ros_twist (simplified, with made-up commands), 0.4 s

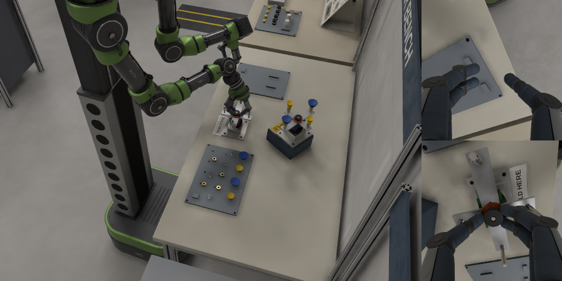R 390 177 113, -1 0 -100, -100 7 1, 23, tips 0 -20 144, 12 21 146, -12 20 146. L 246 489 120, 0 0 -100, -89 46 0, 36, tips 0 27 145, 12 -26 147, -12 -26 146. Base. Camera 709 -1021 1374, -22 61 -76, 94 35 1

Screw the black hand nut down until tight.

right_twist: {linear: {x: 0.000, y: 0.000, z: 0.000}, angular: {x: 0.00, y: 0.00, z: 0.00}}
right_gripper: {position: 0.029}
right_thumb: {thumb_x: 0.000, thumb_y: -0.008, thumb_z: 0.003}
right_index: {index_x: 0.000, index_y: 0.006, index_z: 0.003}
right_middle: {middle_x: 0.000, middle_y: 0.006, middle_z: 0.003}
left_twist: {linear: {x: 0.000, y: 0.000, z: 0.000}, angular: {x: 0.00, y: 0.00, z: 0.00}}
left_gripper: {position: 0.036}
left_thumb: {thumb_x: 0.000, thumb_y: 0.000, thumb_z: 0.000}
left_index: {index_x: 0.000, index_y: 0.000, index_z: 0.000}
left_middle: {middle_x: 0.000, middle_y: 0.000, middle_z: 0.000}
cmd_vel: {linear: {x: 0.000, y: 0.000}, angular: {z: 0.000}}
